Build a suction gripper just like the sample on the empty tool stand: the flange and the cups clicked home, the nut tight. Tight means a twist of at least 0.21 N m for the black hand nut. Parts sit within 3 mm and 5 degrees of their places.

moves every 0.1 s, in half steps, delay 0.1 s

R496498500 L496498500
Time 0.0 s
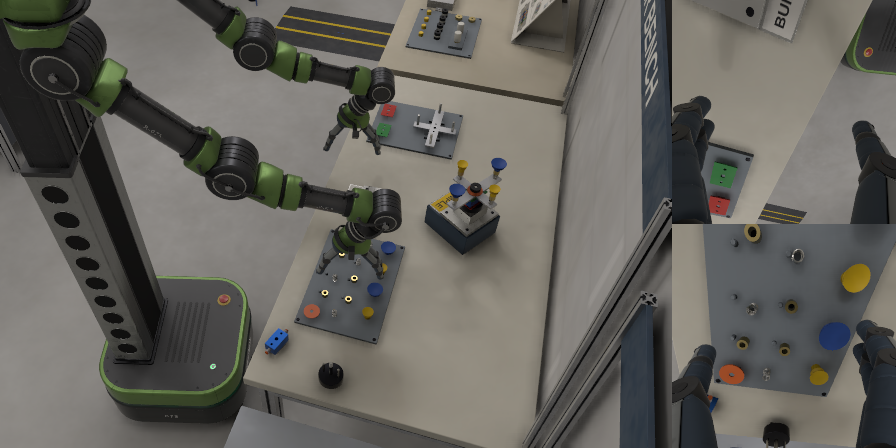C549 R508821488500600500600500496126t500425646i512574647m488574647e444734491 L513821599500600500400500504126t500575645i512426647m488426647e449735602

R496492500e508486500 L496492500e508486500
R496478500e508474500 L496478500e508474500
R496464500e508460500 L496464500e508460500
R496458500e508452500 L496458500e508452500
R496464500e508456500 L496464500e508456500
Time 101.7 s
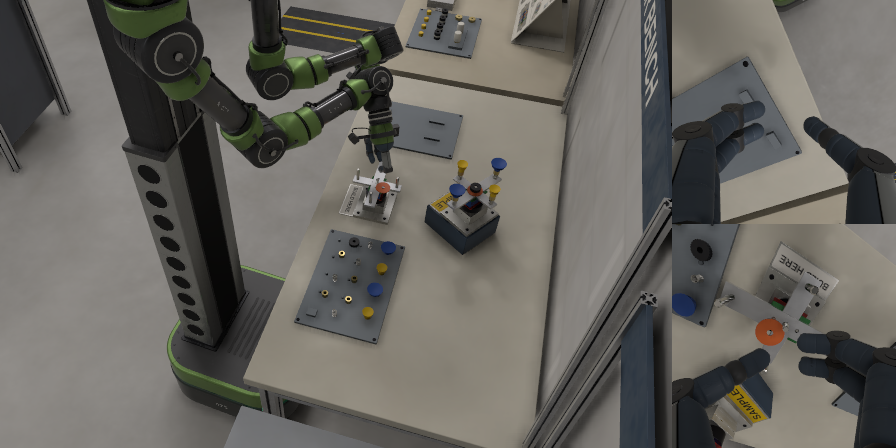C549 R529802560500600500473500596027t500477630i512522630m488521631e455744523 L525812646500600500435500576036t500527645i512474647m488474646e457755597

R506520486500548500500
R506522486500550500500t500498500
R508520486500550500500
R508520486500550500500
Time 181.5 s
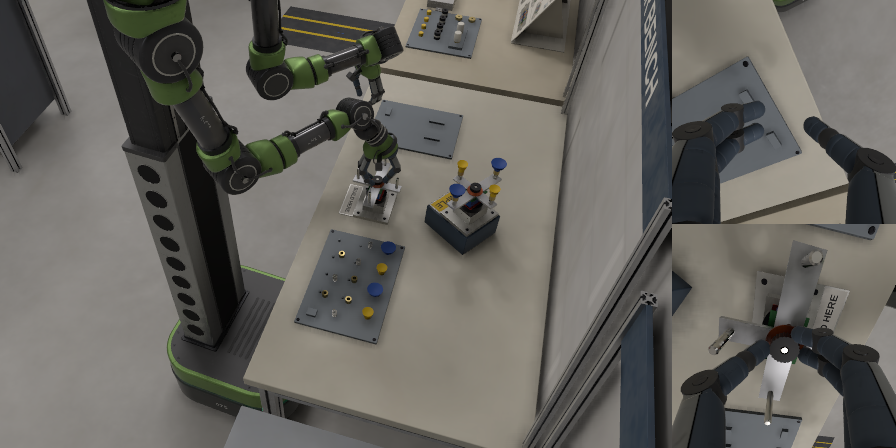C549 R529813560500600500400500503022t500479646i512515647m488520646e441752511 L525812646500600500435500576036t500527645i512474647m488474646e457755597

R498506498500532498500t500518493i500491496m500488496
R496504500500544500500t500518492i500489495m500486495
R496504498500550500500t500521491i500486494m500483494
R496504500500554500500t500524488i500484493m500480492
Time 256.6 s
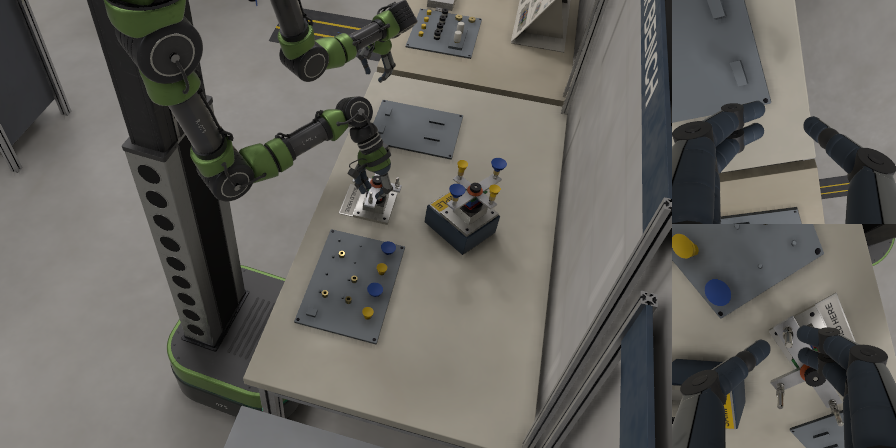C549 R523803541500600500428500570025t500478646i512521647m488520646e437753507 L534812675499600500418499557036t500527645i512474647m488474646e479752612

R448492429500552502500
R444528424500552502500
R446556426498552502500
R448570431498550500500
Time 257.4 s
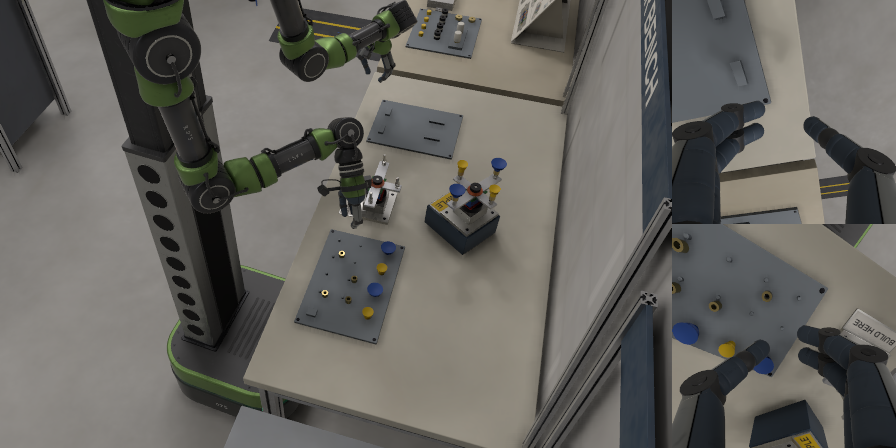C549 R509811521500600500477500597026t500478646i512521647m488521646e427755499 L534812675499600500418499557036t500527645i512474647m488474646e479752612

R471576463500540500500
R479564473500532500500
R486546486500520500500
R494530494
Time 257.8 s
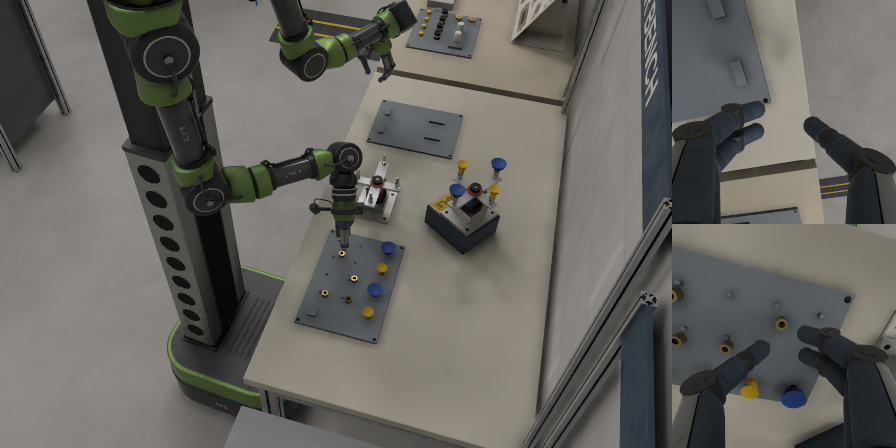C549 R504824514500600501500499600026t500478646i512521647m488521646e425755498 L534812675500600500418499557036t500527645i512474647m488474646e479752612

R496516498
R498506498
hold
hold
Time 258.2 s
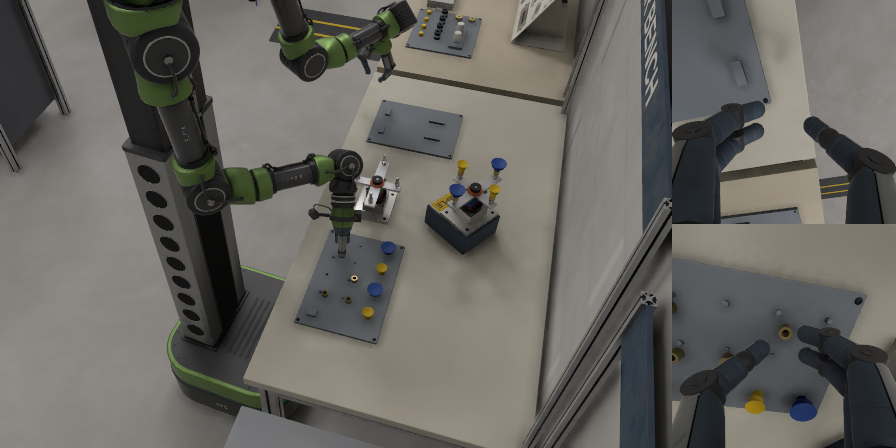C549 R504828514500600500504500600026t500478646i512521647m488521646e426755499 L534812675499600500418499557036t500527645i512474647m488474646e479752612

R498506498
R498514498
R498520498
R498524500
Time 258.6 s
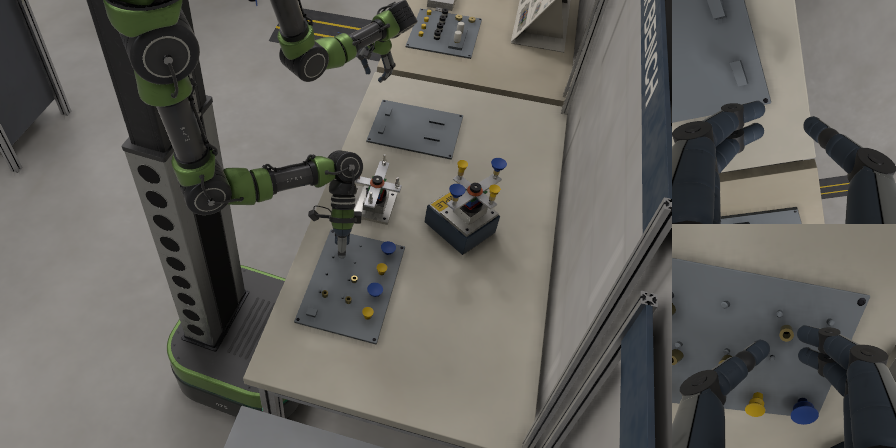C549 R504829513500600500504500600026t500478646i512521647m488521646e426755499 L534812675500600500418499557036t500527645i512474647m488474646e479752612

R496526500
R496526500
R498524498
R498518498
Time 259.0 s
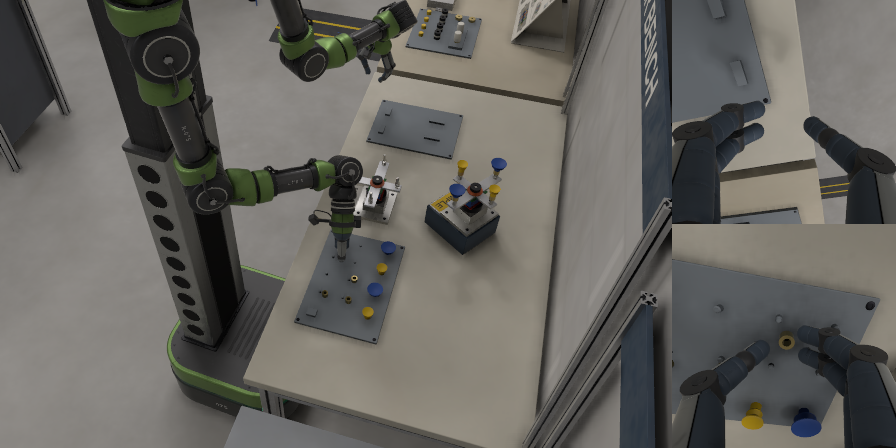C549 R503833514500600500504500600026t500478646i512521647m488521646e427755499 L534812675499600500418499557036t500527645i512474647m488474646e479752612

R498514498500502500500
R498508500
hold
hold
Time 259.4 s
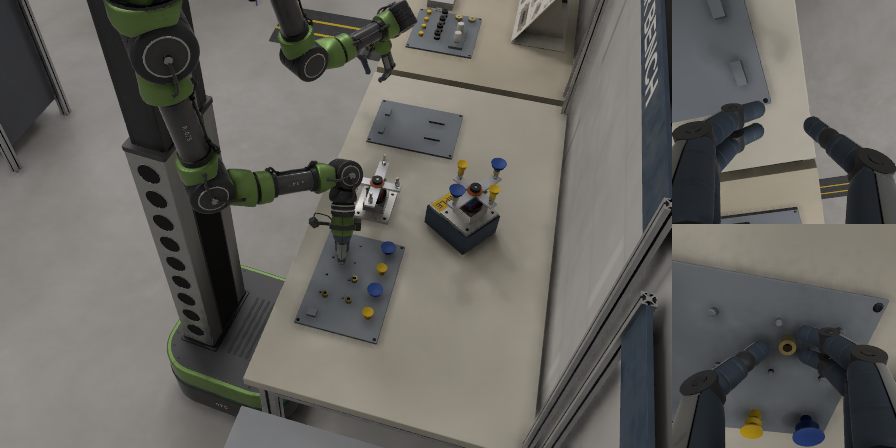C549 R504836513500600500505500600026t500478646i512521647m488521646e428755499 L534812675500600500418499557036t500527645i512474647m488474646e479752612

hold
Rt500506500i500495500m500496500
hold
Ri500495500m500496500
Rt500506500i500495500m500495500
Ri500495500
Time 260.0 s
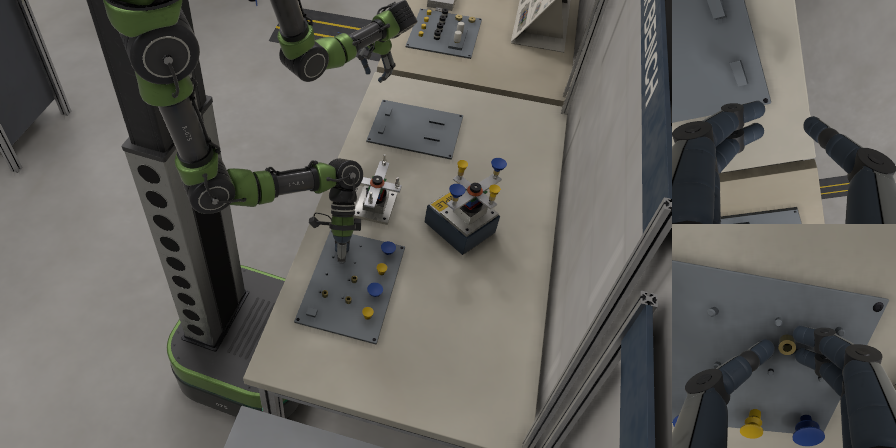C549 R504836513500600500505500600017t500482646i512516647m488517646e428755499 L534812675499600500418499557036t500527645i512474647m488474646e479752612

Rm500495500
Rt500503499i500497499m500498500
Rt500507497i500495498m500496498
Rt500509497i500494498m500495498
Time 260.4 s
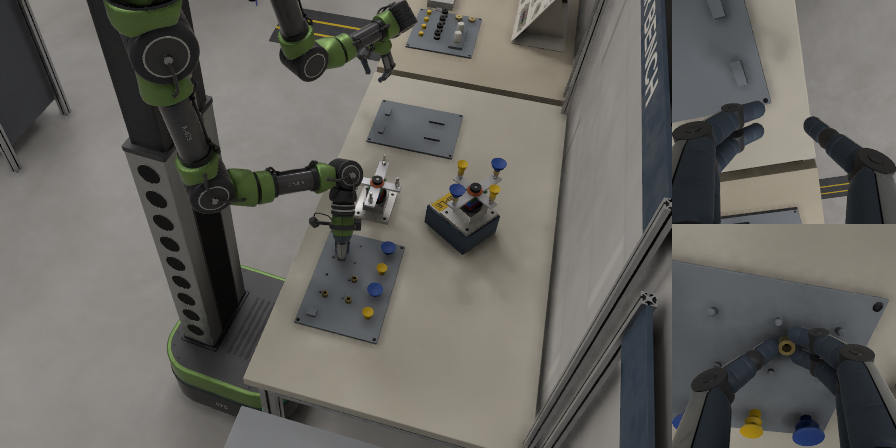C549 R504836513500600500505500600009t500486646i512512647m488513647e428755499 L534812675499600500418499557036t500527645i512474647m488474646e479752612

Rt500507497
Ri500494498m500495498
Rt500505498
Ri500495498
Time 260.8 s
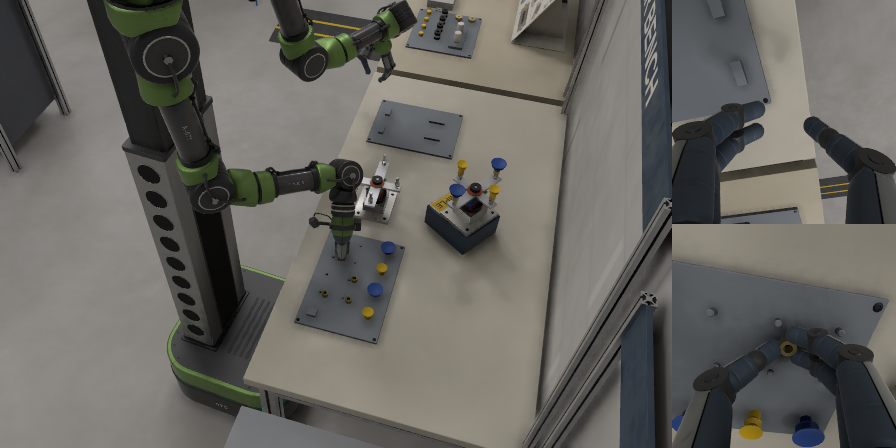C549 R504836514500600500505500600005t500489644i512511646m488512646e428755499 L534812675499600500418499557036t500527645i512474647m488474646e479752612

hold
hold
R498476498500496500500
R498452500500492500500
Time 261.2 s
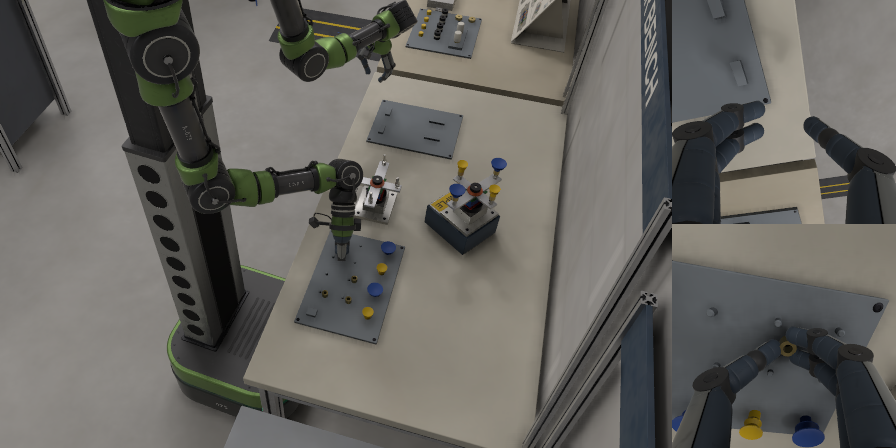C549 R504836514500600500505500600005t500489645i512511646m488512646e428755499 L534812675499600500418499557036t500527645i512474647m488474646e479752612

R502418508500482500500
R506396518500472500500
R515384536500464500500
R525382553500460500500
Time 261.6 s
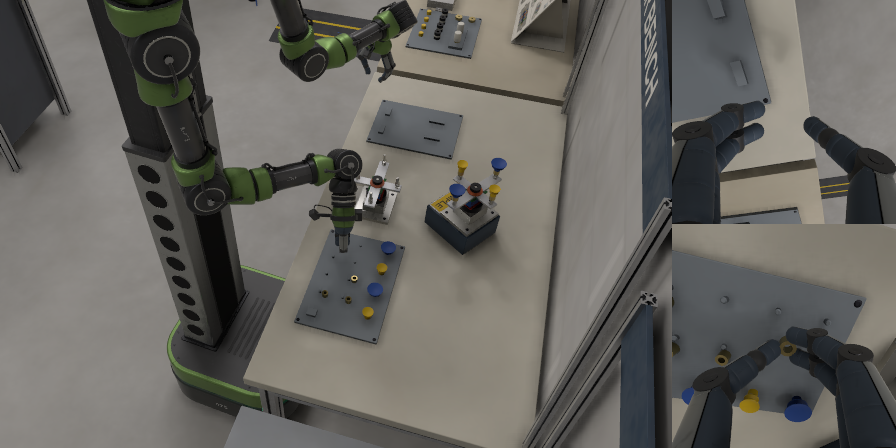C549 R504826515500600500497500600005t500489645i512511646m488512646e425755498 L534812675499600500418499557036t500527645i512474647m488474646e479752612

R534394573500458500500
R542406589500458500500
R547424603500458500500
R551436611500458500500
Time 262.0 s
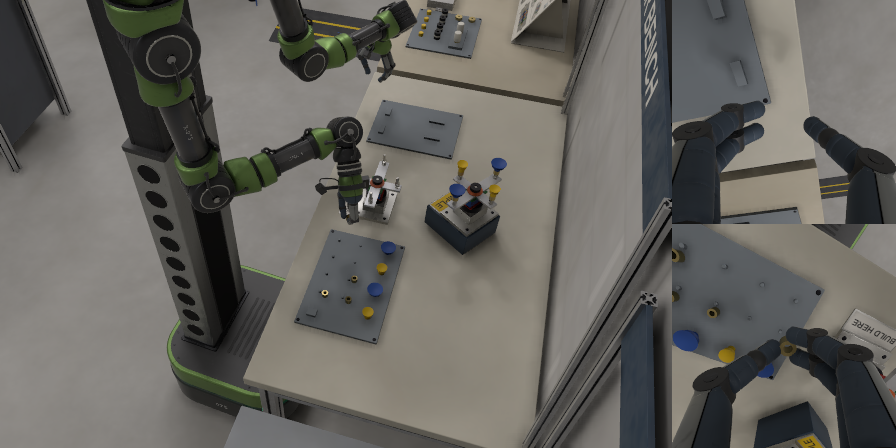C549 R509808525500600500475500597005t500489645i512511646m488512646e429755501 L534812675499600500418499557036t500527645i512474647m488474646e479752612

R553452615500458500500
R555462620500458500500
R557472622502458500500
R557480624502458500500
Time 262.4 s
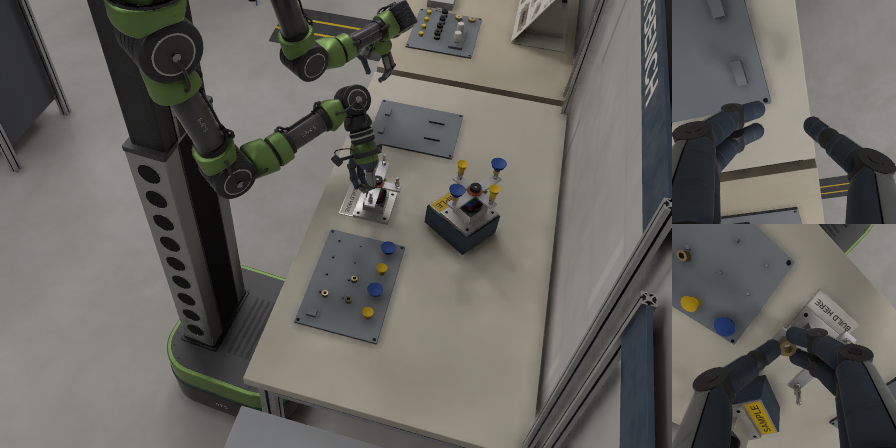C549 R518799543500600499453500588005t500489645i512511646m488512646e440752510 L534812675499600500418499557036t500527645i512474647m488474646e479752612

R557490624502458498500
R555498620502460498500
R549508607502464498500
R543516593502468498500
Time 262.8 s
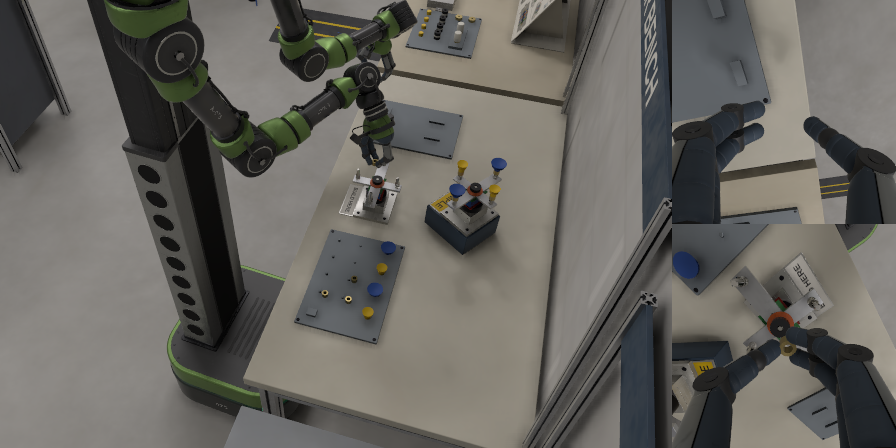C549 R528797563499600499434500575005t500489645i512511646m488512646e450747521 L534812675499600500418499557036t500527645i512474647m488474646e479752612

R530524569502474500500
R521530547502480500500
R509528524
R504524510500494498500
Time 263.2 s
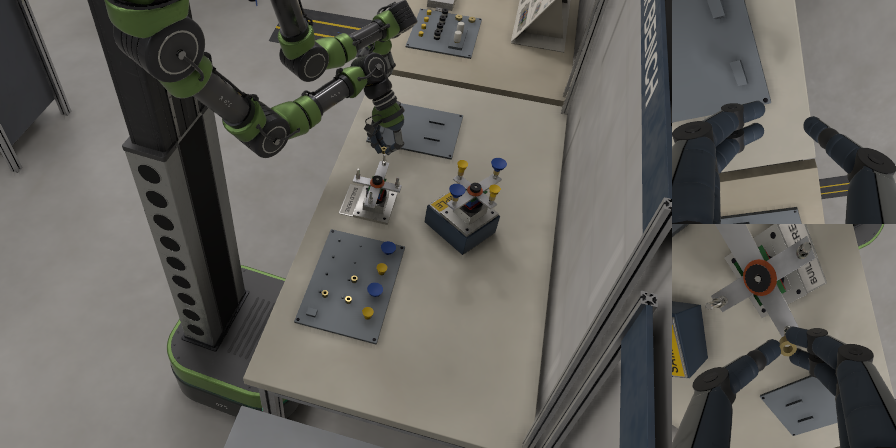C549 R534801576499600500423500563005t500489645i512511646m488512646e457741529 L534812675499600500418499557036t500527645i512474647m488474646e479752612

hold
hold
hold
hold
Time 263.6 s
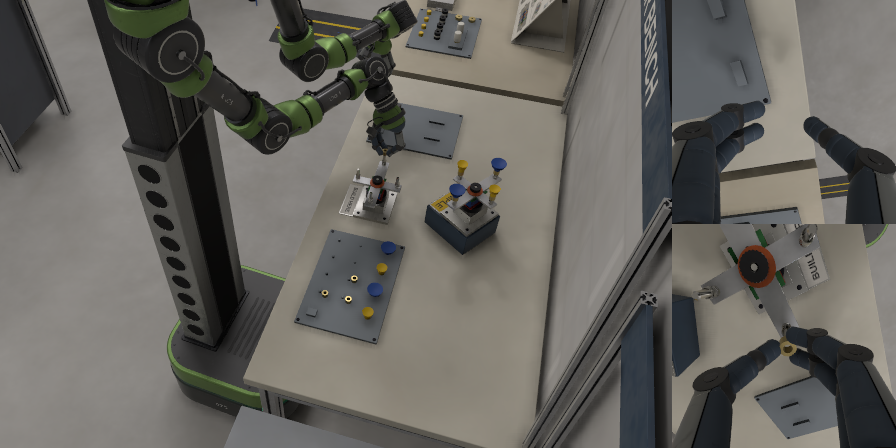C549 R535804578500600499421500561005t500489645i512511646m488512646e458741530 L534812675499600500418499557036t500527645i512474647m488474646e479752612

R496500498504500502500
R498502498504500504500
R498506498504500504500
R498510498
R498514498
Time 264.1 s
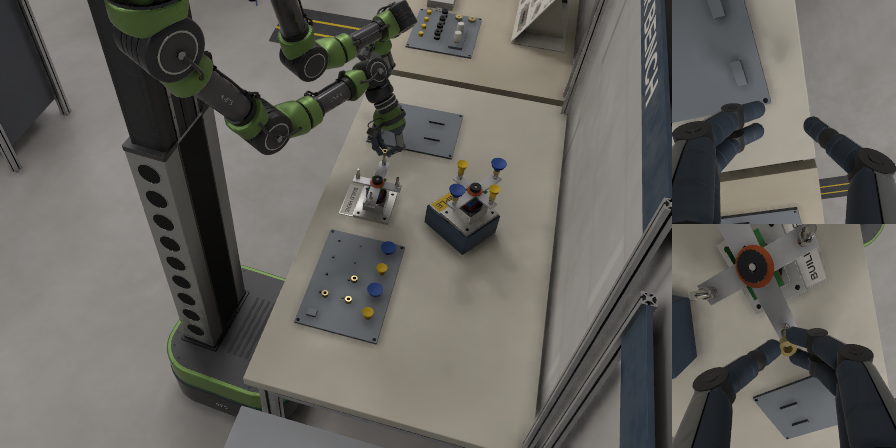C549 R535804578498600501421498561005t500489645i512511646m488512646e458741530 L534812675499600500418499557036t500527645i512474647m488474646e479752612

R496518498
R496520498
R496518498
R498516498
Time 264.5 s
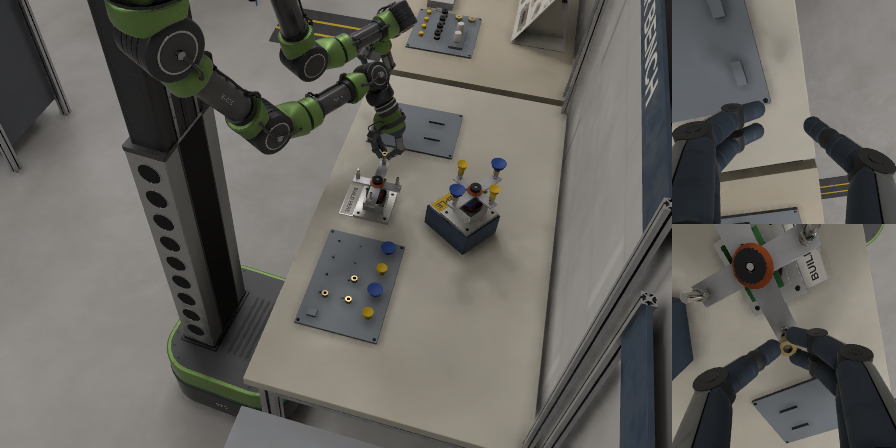C549 R535807578498600501421497561005t500489645i512510646m488512646e458740530 L534812675499600500418499557036t500527645i512474647m488474646e479752612

R498512498t500503499m500496499
Rt500501500i500499500m500499500
Rt500499500i500501500m500501500
Rt500498500i500502500m500502500
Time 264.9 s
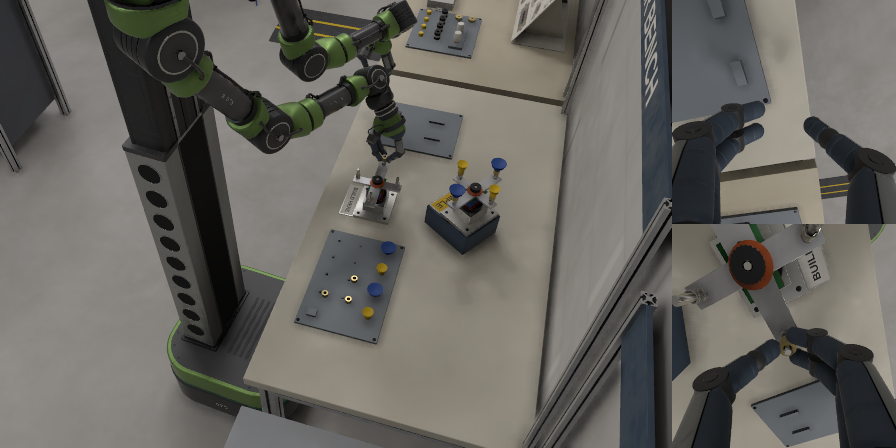C549 R535810578498600501421497561006t500488645i512511646m488512646e459740530 L534812675499600500418499557036t500527645i512474647m488474646e479752612

Rt500497500i500503500m500504500
Rt500496500i500505500m500505500
Rt500494500i500506500m500505500
hold
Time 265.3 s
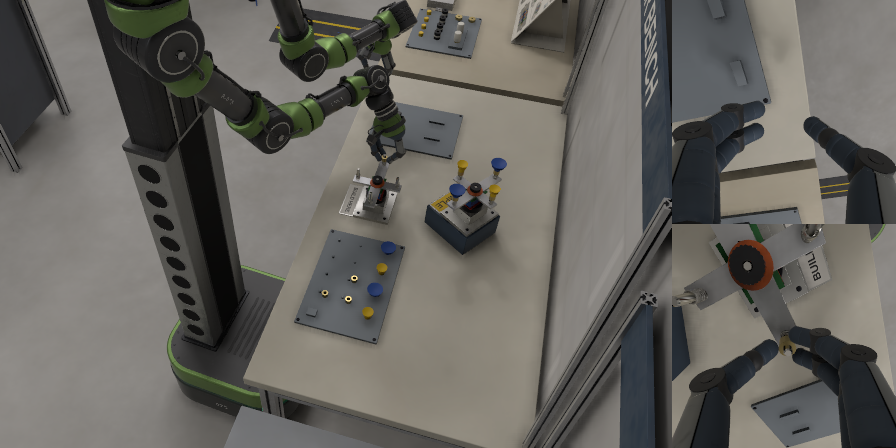C549 R535810578498600501421497561012t500485645i512514646m488515646e459740530 L534812675499600500418499557036t500527645i512474647m488474646e479752612

Ri500503500
hold
Rt500499500
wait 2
R496474498500506500500t500498500i500502500m500502500
R496446494500512500500
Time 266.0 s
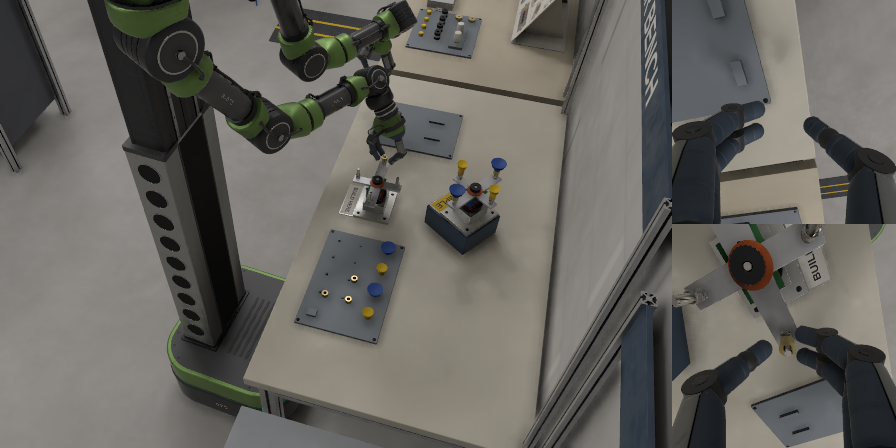C549 R535810578498600501421497561022t500480645i512519646m488519646e458740530 L534812675499600500418499557036t500527645i512474647m488474646e479752612

R491416478500524500500i500502500
R483404454500536500500
R474418421500546500500
R467440393498552500500
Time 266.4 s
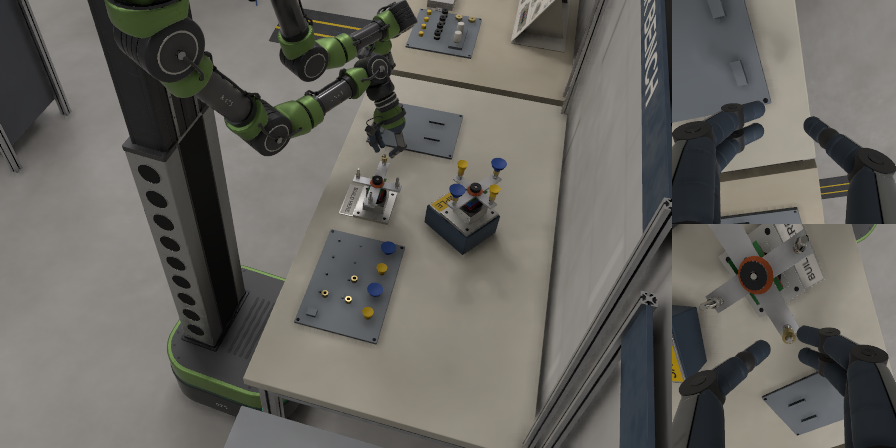C549 R534797574498600502430497572025t500478645i512521646m488521646e457742527 L534812675499600500418499557036t500527645i512474647m488474646e479752612

R461472375498552500500
R460494367498554500500
R460514365498554500500
R460526367498554500500
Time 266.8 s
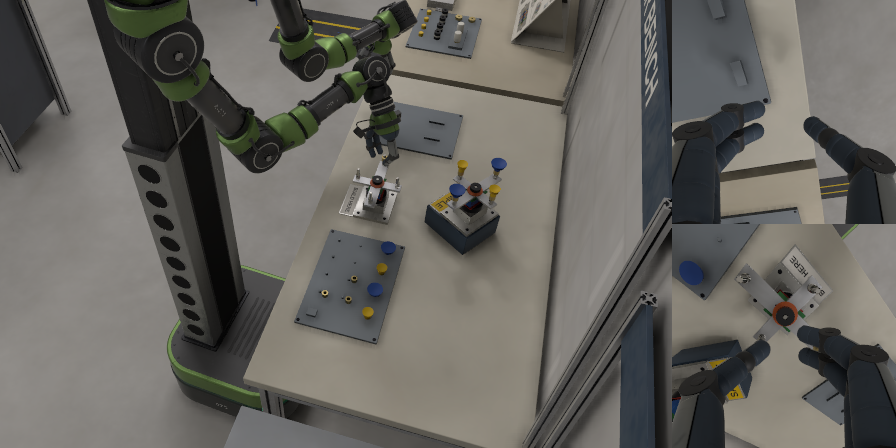C549 R529792557499600502450498587025t500478645i512521646m488521646e452747520 L534812675499600500418499557036t500527645i512474647m488474646e479752612

R460536369498552500500
R460542371498552500500
R461548373498552500500
R461552375498552500500
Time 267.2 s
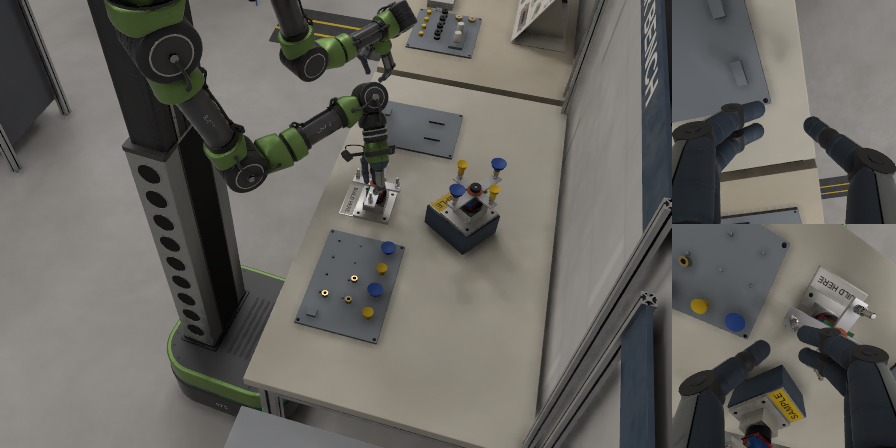C549 R523797536500600502478498597025t500478645i512521646m488521646e444751510 L534812675499600500418499557036t500527645i512474647m488474646e479752612

R461556377498552500500
R463560379498552500500
R463566381498552500500
R465570385498552500500
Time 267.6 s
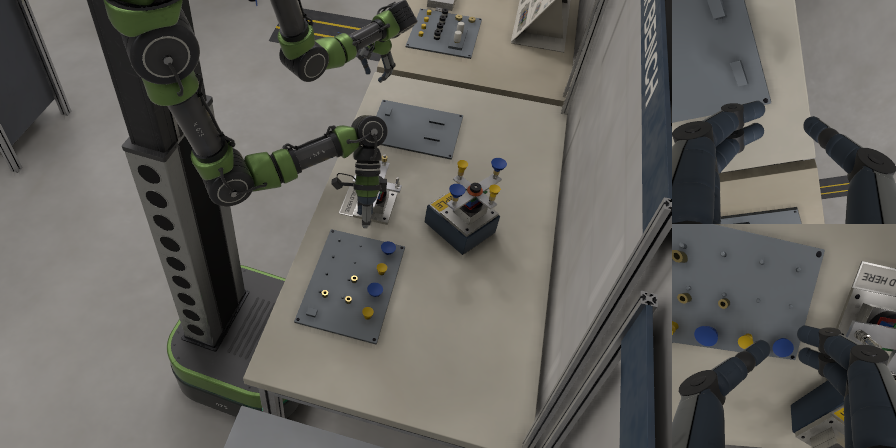C549 R517806516500600502507498600025t500478645i512521646m488521646e437753503 L534812675500600500418499557036t500527645i512474647m488474646e479752612

R467574397498548502500
R472574411498544500500
R480570435498538500500
R485562456498530500500
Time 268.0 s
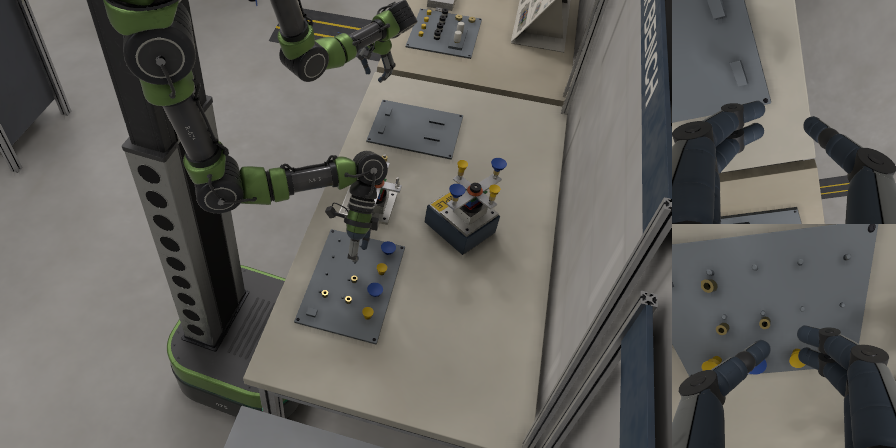C549 R512818499500600501534499594025t500478645i512521646m488521646e434754499 L534812675500600500418499557036t500527645i512474647m488474646e479752612

R491546476
R494532490498510500500
hold
hold
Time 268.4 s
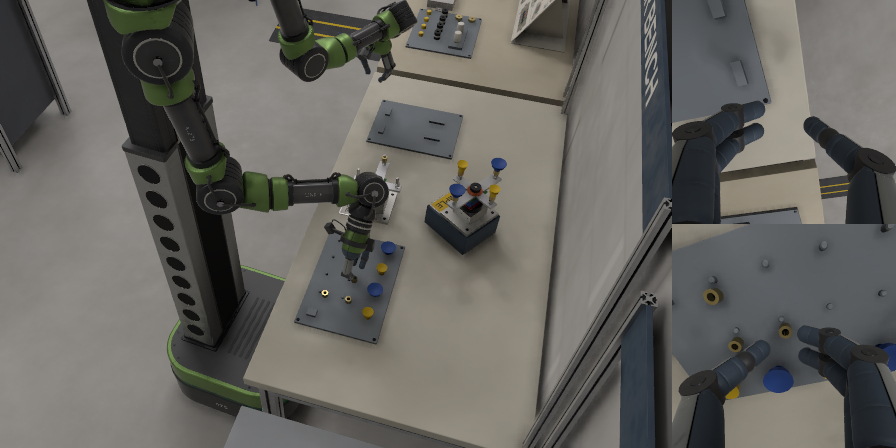C549 R511827494500600500546500589025t500478645i512521646m488521646e435754498 L534812675499600500418499557036t500527645i512474647m488474646e479752612

hold
R498500498
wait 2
R498506498
R498512498
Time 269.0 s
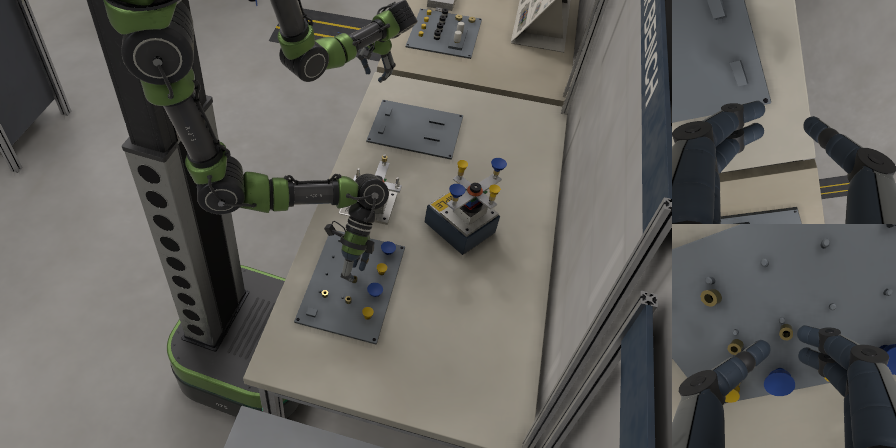C549 R511828493500600500547500588025t500478645i512521646m488521646e435754498 L534812675499600500418499557036t500527645i512474647m488474646e479752612

R496520498
R496524498
R496526500
R498526500
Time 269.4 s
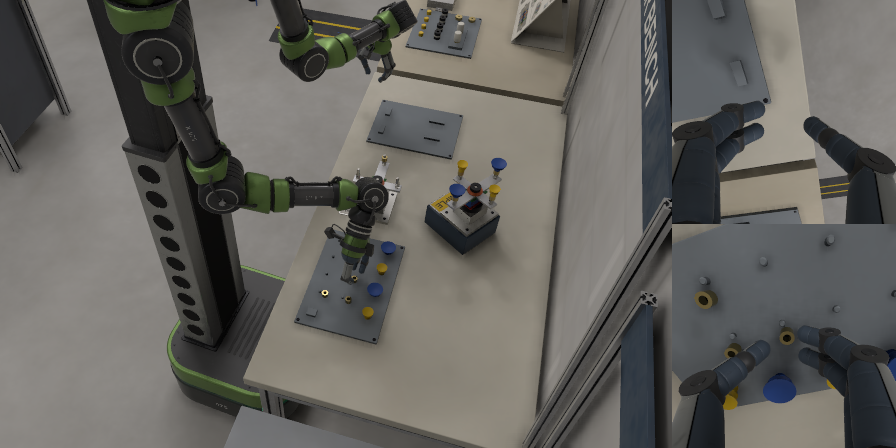C549 R511831493500600500547500588025t500478645i512521646m488521646e436754498 L534812675499600500418499557036t500527645i512474647m488474646e479752612

R498524500
R498520498
R498514498
hold
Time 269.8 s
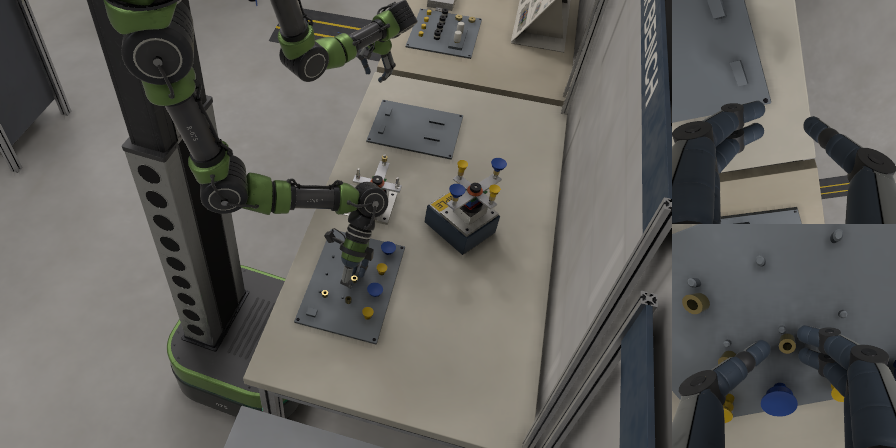C549 R511835493500600500547500588025t500478645i512521646m488521646e437754498 L534812675499600500418499557036t500527645i512474647m488474646e479752612

R498504500
hold
Rt500507500i500496500m500493500
Rt500509500m500491500
Rt500504500m500496500
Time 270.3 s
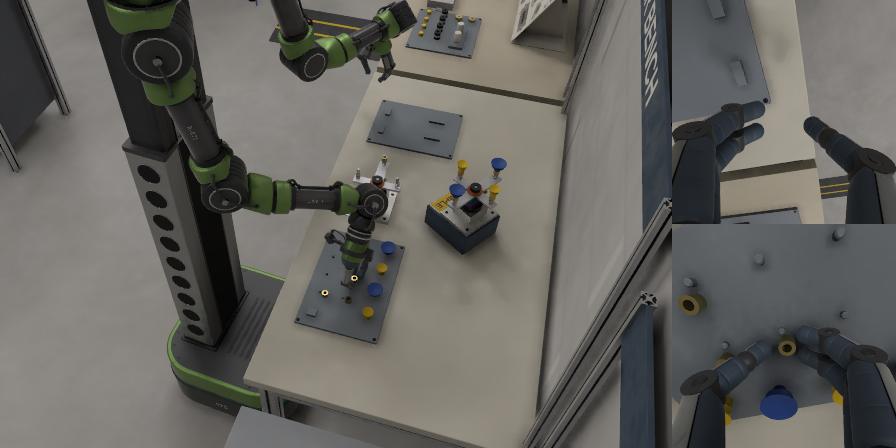C549 R511836493500600500547500588017t500483645i512518646m488516646e437754498 L534812675500600500418499557036t500527645i512474647m488474646e479752612

Rt500504500i500496500m500496500
Ri500496500m500497500
Ri500496500
Rt500499500i500501500m500501500
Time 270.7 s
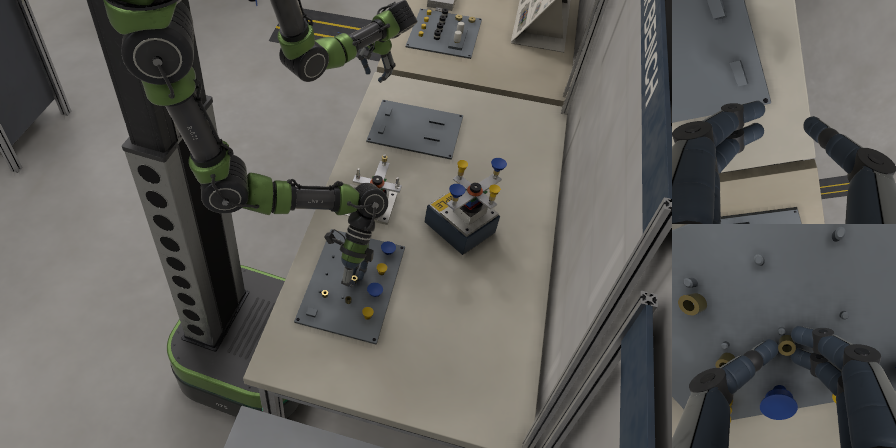C549 R511836493500600500547500588011t500486645i512515646m488513646e437754498 L534812675499600500418499557036t500527645i512474647m488474646e479752612

Rt500503499i500498499m500498499
Rt500507498i500496499m500496499
Rt500508497i500494498m500494498
hold
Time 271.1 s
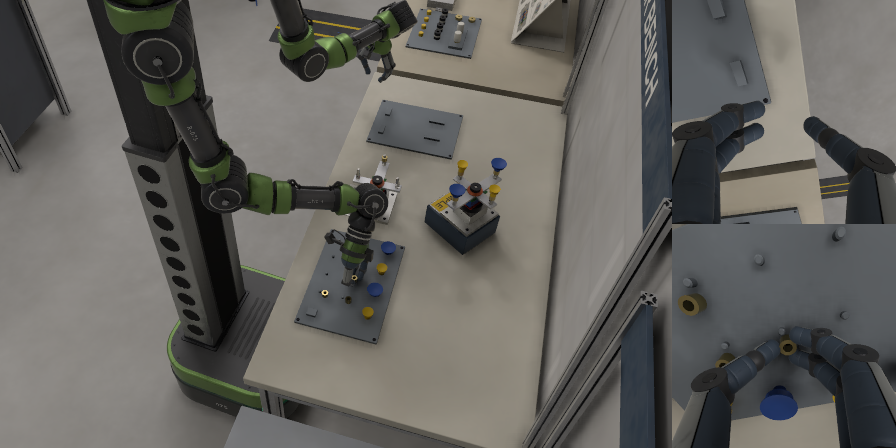C549 R511836493500600500547500588006t500489644i512513646m488511646e437754498 L534812675499600500418499557036t500527645i512474647m488474646e479752612

Ri500494498m500495498
hold
hold
R498476500502494500500
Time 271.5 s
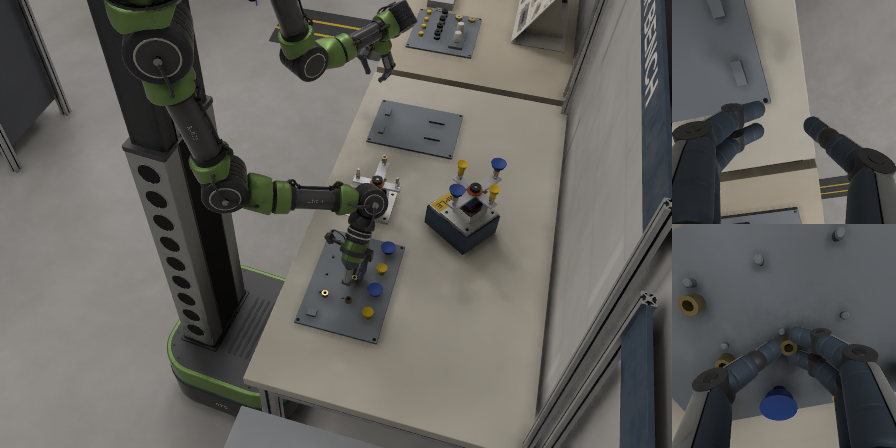C549 R511836493500600500547500588005t500490644i512513646m488510646e437754498 L534812675499600500418499557036t500527645i512474647m488474646e479752612

R500450504502488500500
R509420522500476500500
R519404543500466500500
R532402567500456500500
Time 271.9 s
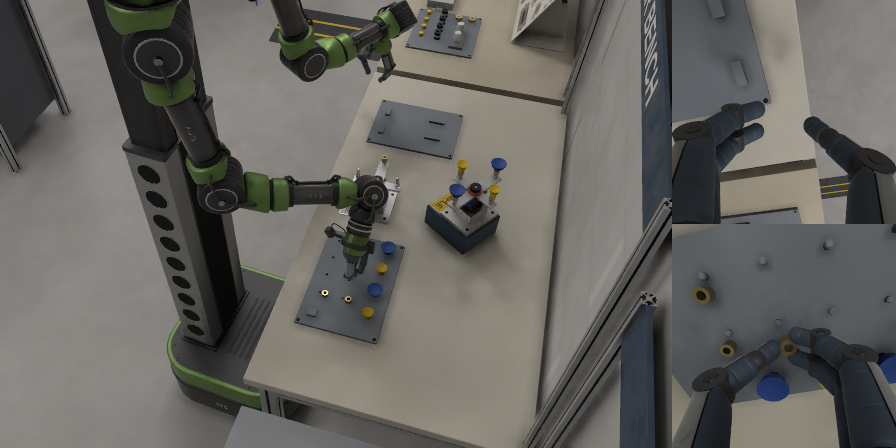C549 R512828495500600500540500592005t500490644i512513646m488510646e435754498 L534812675499600500418499557036t500527645i512474647m488474646e479752612

R542408585500452500500
R549420599500450500500
R551430607500450500500
R555438612502448500500
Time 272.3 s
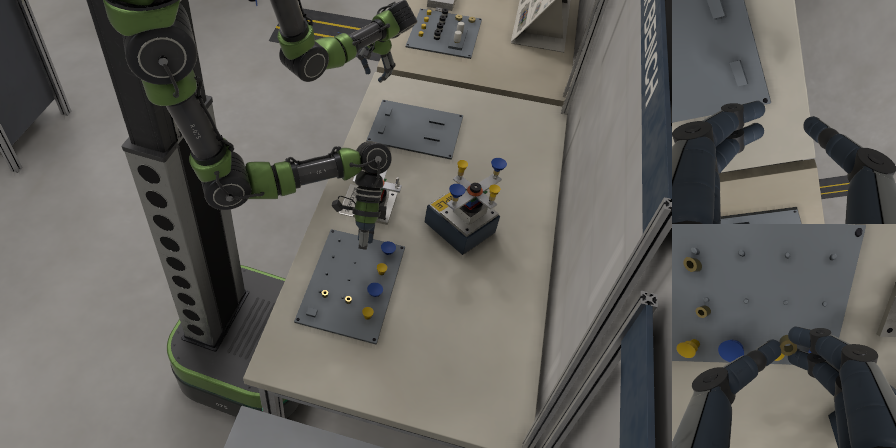C549 R519814509500600500514500599005t500490644i512513646m488510646e438753501 L534812675499600500418499557036t500527645i512474647m488474646e479752612

R555444616502448500500
R555450618502448500500
R555456620500450500500
R557462620500450500500
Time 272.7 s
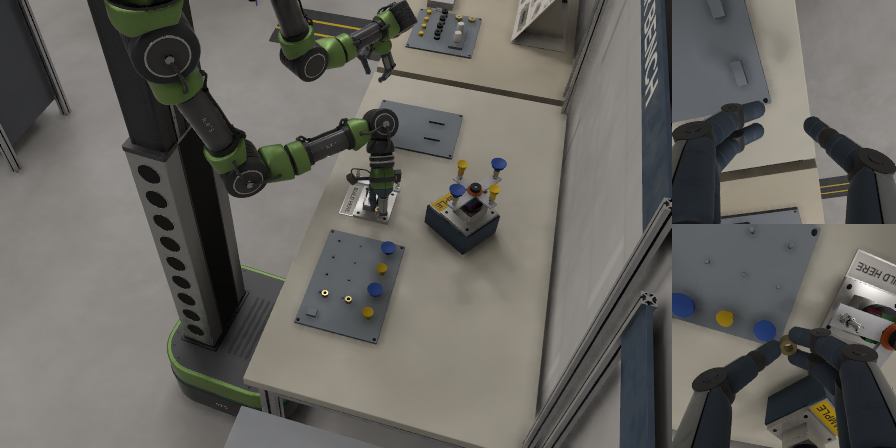C549 R528805527499600500485500599005t500490644i512513646m488510646e446751507 L534812675499600500418499557036t500527645i512474647m488474646e479752612

R557468618500450498500
R553476609502454498500
R547488599502458498500
R536502577502466500500
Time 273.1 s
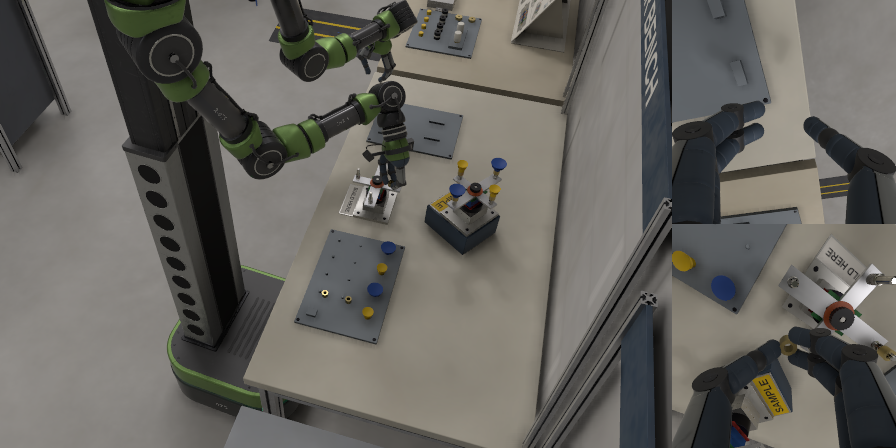C549 R538800546500600499460500591005t500490644i512513646m488510646e455746517 L534812675499600500418499557036t500527645i512474647m488474646e479752612

R526516557502474500500
R513520532
R506520516502492498500
R500512504
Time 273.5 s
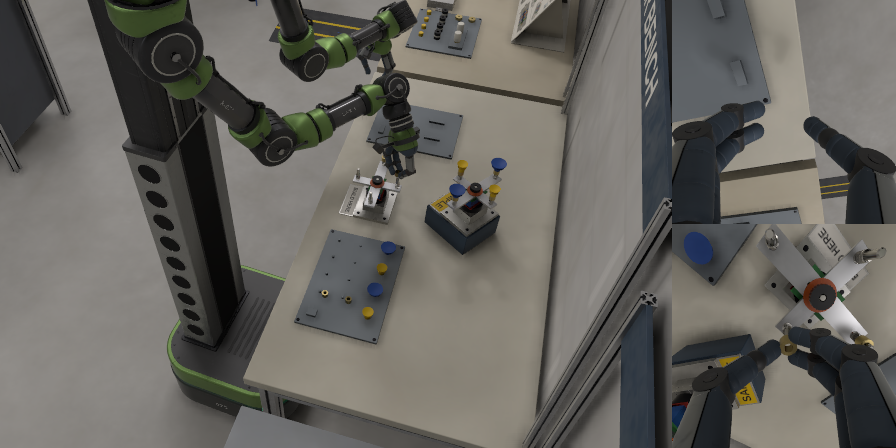C549 R542803555499600500447500585005t500490644i512513646m488510646e461742523 L534812675499600500418499557036t500527645i512474647m488474646e479752612

hold
R496502498
hold
hold
R498500498504500502500
